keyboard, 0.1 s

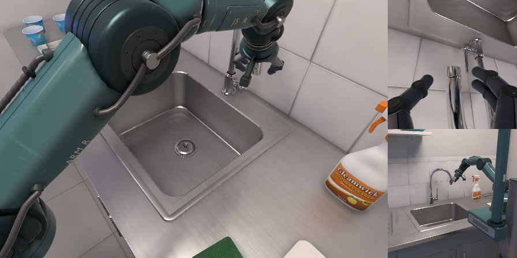R 155 314 507, 23 81 54, -92 -1 39, 50, tips 0 -32 122, 10 31 123, -10 32 123. Camera 1460, 1 72 69, 100 -1 0

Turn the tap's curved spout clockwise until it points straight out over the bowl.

> d2 r1 w5
